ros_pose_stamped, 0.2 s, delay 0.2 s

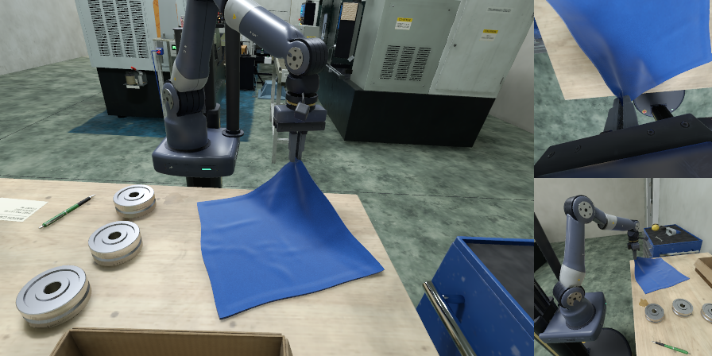R 391 353 1031, -1 1 -100, 19 -98 -1, 5. Camera 991 264 1322, -86 3 -51, 0 100 6
pose: {position: {x: 0.3912, y: 0.3527, z: 1.0310}, orientation: {x: -0.995, y: -0.097, z: 0.002, w: 0.007}}
gripper: {position: 0.0050}

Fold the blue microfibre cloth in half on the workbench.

pose: {position: {x: 0.4121, y: 0.2639, z: 1.0420}, orientation: {x: -0.995, y: -0.102, z: 0.000, w: 0.003}}
gripper: {position: 0.0040}
